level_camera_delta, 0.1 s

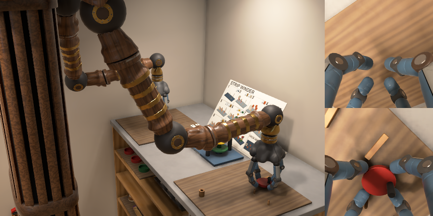R 401 791 1222, 0 100 0, 36 0 -93, 56, tips 0 -38 179, 38 0 179, 0 37 179, -38 0 179. L -31 718 1786, 0 100 0, -75 0 -66, 33, tips 0 26 178, 27 0 179, 0 -26 178, -27 0 179. Base. Camera 826, 0 36 93, 100 1 0

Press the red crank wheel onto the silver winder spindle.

R500497500500500500481t500513494i482500492m500481492r519500492 L500500500t500500500i500500501m500500500r501500500 B500500500
